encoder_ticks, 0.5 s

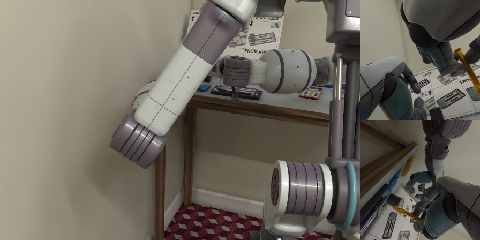R joints 78 0 -104 111 -36 -91 2, 527 296 936, 97 -24 -7, 24 97 3, 4, tips 21 45 153, 33 68 155, 9 69 154. L joints 2 29 13 113 -9 15 55, 617 390 904, 88 -31 -36, -41 -11 -91, 3, tips 24 -41 133, 27 -75 135, 9 -54 93. Torso joints 468. Base. Camera -870 237 1254, 92 13 -37, 16 -99 3
2932,2050,869,3307,1634,1008,2071,4,21,45,153,33,68,155,9,69,154,2067,2379,2195,3335,1949,2221,2676,3,24,-41,133,27,-75,135,9,-54,93,468,0,0,2048

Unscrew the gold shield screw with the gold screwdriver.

2929,2050,867,3302,1632,1011,2074,0,23,58,148,32,60,152,8,64,152,2067,2379,2195,3334,1949,2221,2676,3,24,-42,132,27,-75,135,9,-54,92,468,0,0,2048
